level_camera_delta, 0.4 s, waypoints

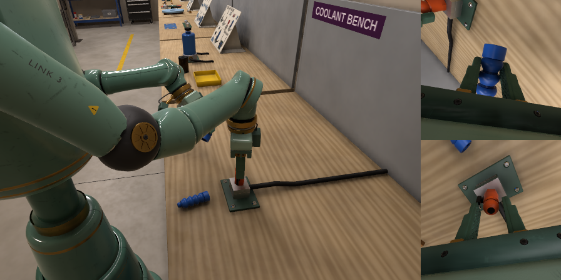R 63 437 537, 1 100 0, 9 0 100, 35. L -20 428 716, 55 76 -35, -34 58 74, 31. Base. Camera 1388, -2 54 84, 100 3 0

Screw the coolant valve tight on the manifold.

R500500500500404501500 L500500500500500500469 B500500500
